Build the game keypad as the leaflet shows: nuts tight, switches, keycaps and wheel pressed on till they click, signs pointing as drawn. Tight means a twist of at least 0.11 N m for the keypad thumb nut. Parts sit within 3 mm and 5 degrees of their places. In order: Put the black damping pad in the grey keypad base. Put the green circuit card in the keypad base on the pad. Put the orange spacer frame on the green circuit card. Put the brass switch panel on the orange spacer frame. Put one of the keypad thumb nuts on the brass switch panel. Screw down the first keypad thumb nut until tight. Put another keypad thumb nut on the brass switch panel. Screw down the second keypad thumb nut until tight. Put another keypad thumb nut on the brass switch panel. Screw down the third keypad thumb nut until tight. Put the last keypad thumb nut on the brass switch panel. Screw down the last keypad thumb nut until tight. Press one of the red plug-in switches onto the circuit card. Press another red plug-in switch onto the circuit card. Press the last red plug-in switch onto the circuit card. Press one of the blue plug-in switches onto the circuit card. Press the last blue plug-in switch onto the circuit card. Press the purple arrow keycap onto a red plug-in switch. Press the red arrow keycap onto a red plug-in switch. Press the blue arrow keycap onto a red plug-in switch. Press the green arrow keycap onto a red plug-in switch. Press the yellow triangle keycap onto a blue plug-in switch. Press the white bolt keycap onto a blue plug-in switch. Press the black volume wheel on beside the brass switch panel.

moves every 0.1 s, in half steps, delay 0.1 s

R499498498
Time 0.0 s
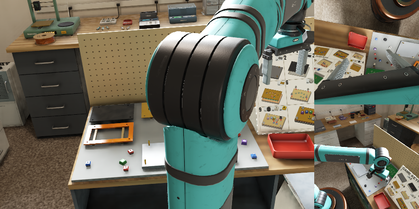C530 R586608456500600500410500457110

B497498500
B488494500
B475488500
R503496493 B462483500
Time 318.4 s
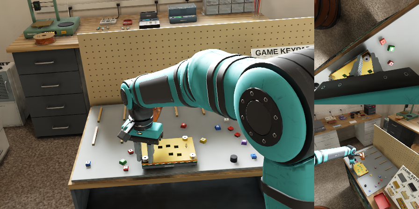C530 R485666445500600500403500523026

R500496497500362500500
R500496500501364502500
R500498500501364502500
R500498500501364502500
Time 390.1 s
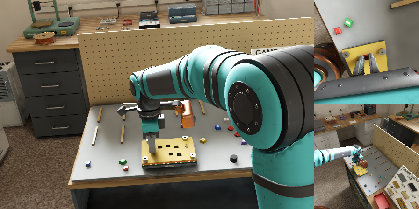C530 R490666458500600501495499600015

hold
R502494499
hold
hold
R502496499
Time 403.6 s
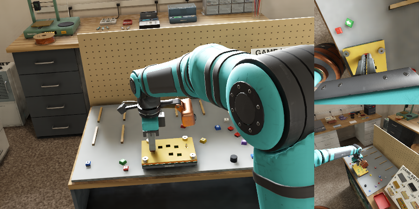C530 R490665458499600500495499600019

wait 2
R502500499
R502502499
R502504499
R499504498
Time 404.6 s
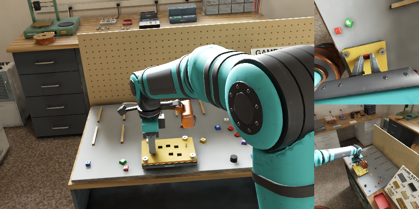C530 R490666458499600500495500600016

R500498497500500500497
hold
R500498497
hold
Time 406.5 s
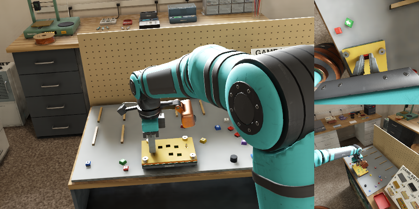C530 R490666458500600500495500600015

hold
hold
hold
hold
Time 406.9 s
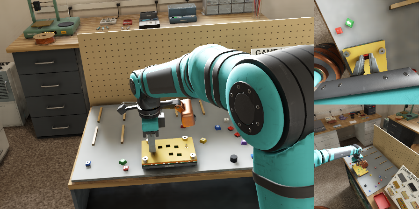C530 R490665457499600500495500600015

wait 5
R500496500500500500494
R500494500
R500492500500500500494
R500490500500500500504
hold
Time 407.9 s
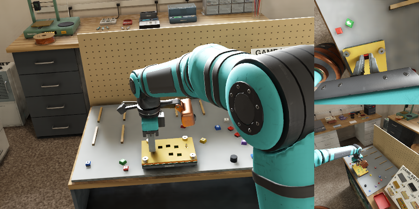C530 R490665458499600500495500600015

hold
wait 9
R502500499
hold
R503502498
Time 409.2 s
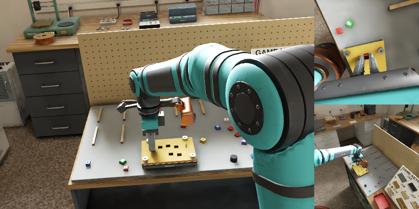C530 R490664458499600500495500600015

R502502496
R502504496
R502504499
R502504499
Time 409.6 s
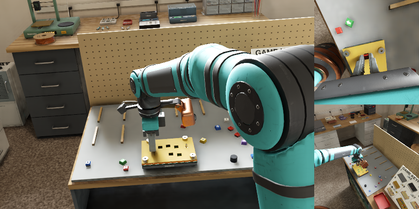C530 R491665458499600500495500600015

R502504499
R502502499
hold
hold
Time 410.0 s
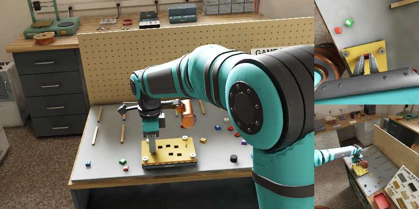C530 R491666458499600500495500600015

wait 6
R502498499500500500514
R502498499500500500505
hold
R500498497500500500493
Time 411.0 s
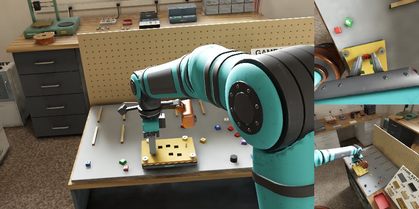C530 R491666458499600500495500600020

hold
hold
R499494498
R499490498
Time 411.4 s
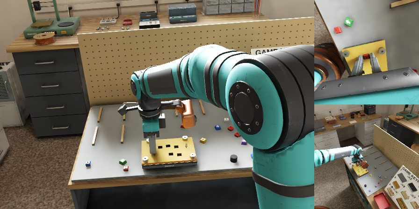C530 R491666458499600500495500600022

R500486500
R500484500500500500503
R500486500
R500490500500500500496
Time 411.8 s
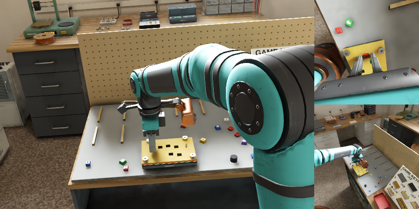C530 R491665458499600500495500600025

hold
hold
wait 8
R500498497500500500493
hold
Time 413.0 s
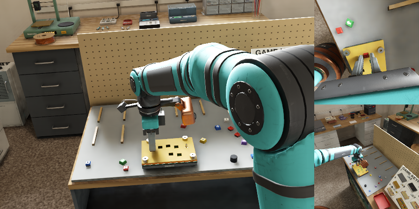C530 R490664458499600500495500600020

hold
R500500497502500499495
R500502497
R500504497
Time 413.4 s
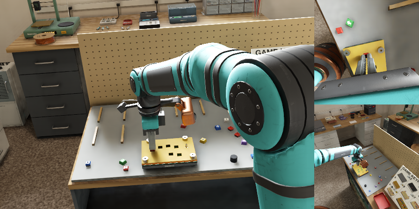C530 R490664458500600500495500600006

R499504498
R502506499
R502508499
R502510499
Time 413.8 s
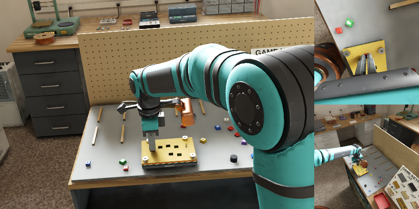C530 R490665458500600501495499600006

R502512499
R500514497
R500518497
R499520498
R499522498
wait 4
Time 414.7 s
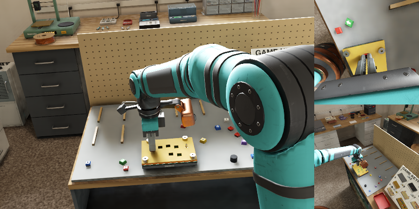C530 R490665458500600501495499600007

hold
hold
hold
R500516497
R500510497
R502506499
R502502499
R502500499
R501498502498500501513
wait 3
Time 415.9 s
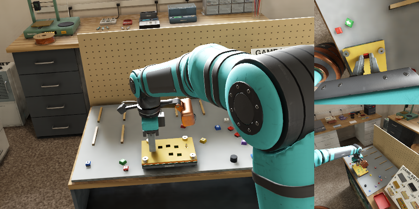C530 R490665458500600500495500600020

hold
R500498497
R500502497
R500504497
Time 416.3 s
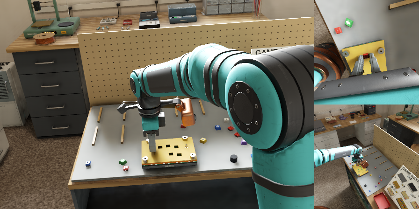C530 R491665458500600500495500600020

R499506498
hold
hold
R502498499
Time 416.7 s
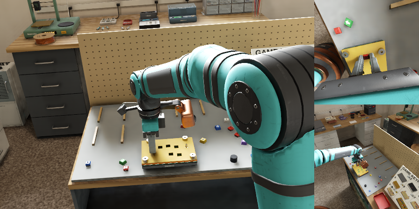C530 R490666458500600500495500600020

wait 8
R500498497
hold
R499498496
hold
R500498497502500499497
R502498499502500499509
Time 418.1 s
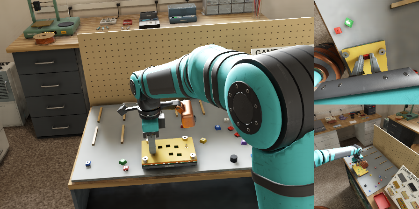C530 R490666458500600500495500600017

R502496499500500500497
hold
hold
hold
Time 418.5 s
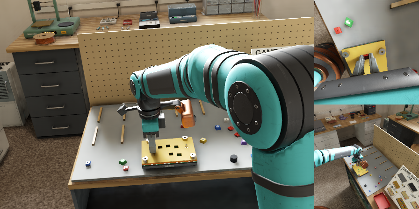C530 R491666458500600500495500600015

hold
R499498498501500502496
R499498498501500502509
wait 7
R499500498
hold
hold
hold
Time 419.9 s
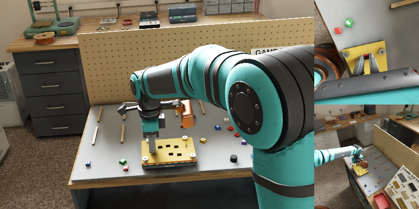C530 R490666458499600500495500600015

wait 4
R500498497
R500496497
hold
R500494497
hold
R500492497
hold
hold
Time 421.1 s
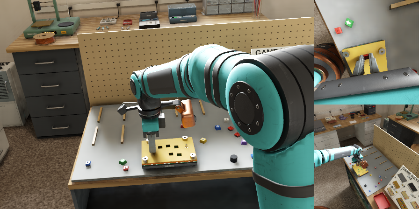C530 R490666458499600500495500600015

hold
hold
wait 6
R502496499500500500490
R502494499
